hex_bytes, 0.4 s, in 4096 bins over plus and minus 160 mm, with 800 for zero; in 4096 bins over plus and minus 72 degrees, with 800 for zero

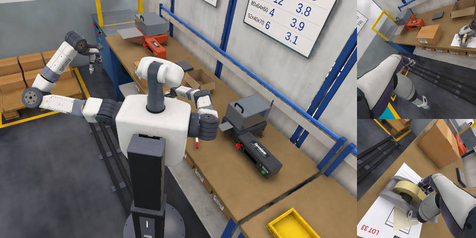R 5 1165 1398, 9 99 5, -49 0 87, 52, tips 15 9 124, 21 75 125, 4 76 126, -12 76 122, -28 71 109. L -406 708 1125, 0 100 0, -14 0 -99, 96, tips 15 12 123, 21 -106 124, 4 -106 125, -13 -107 122, -28 -104 102. Base. Camera 2055, 4 69 72, 100 -6 0

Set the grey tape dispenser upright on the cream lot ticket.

8017FA8178008008005DA7EF60985A81D93483A7FC8D882A7FE8998117FF857800800800800800800800000800800800800800800800800800800800800800800800800800800
